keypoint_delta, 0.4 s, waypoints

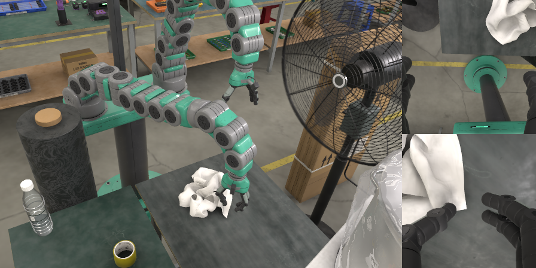R 160 935 761, 0 100 0, 95 0 -31, 29, tips 0 -24 146, 12 23 146, -12 23 147. L 173 689 1020, 0 100 0, -87 0 -49, 126, tips 0 75 145, 12 -74 147, -12 -74 147. Camera 989, 4 63 77, 100 -6 0

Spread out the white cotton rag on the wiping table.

R504530496493499503502500500t500500500i500500500m500500500 L500500500
